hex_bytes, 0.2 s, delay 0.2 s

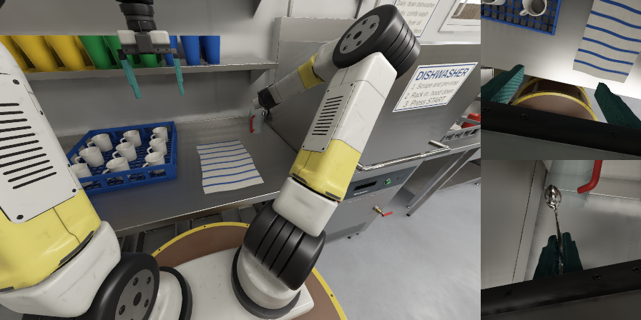R 110 277 892, -2 35 94, -90 40 -17, 8. L -239 131 516, 0 100 0, 96 0 29, 110. Camera 516, 0 60 80, 100 0 0

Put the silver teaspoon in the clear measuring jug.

75880F86389E8109CDFFF800800800800800800000
